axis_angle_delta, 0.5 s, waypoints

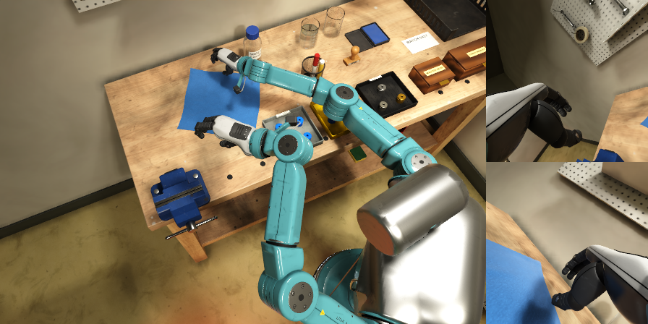R 854 -476 928, 50 -21 -84, 77 -32 55, 41, tips 14 17 125, 21 73 125, 4 73 125. L 650 -38 1209, 56 -4 -83, -83 -4 -56, 40, tips 15 -19 124, 21 -75 125, 5 -75 126. Camera 406 324 1919, 19 -41 -89, -93 -37 -3

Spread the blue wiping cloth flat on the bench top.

right position: -7.9 1.8 6.2; rotation: 0.47 0.75 -0.47 8.6; gripper: 7.0; thumb: 0.1 -1.2 0.0; index: 0.0 1.7 0.0; middle: 0.0 1.7 0.0
left position: 0.0 0.0 0.0; gripper: 4.1; thumb: 0.0 0.0 0.0; index: 0.0 0.0 0.0; middle: 0.0 0.0 0.0
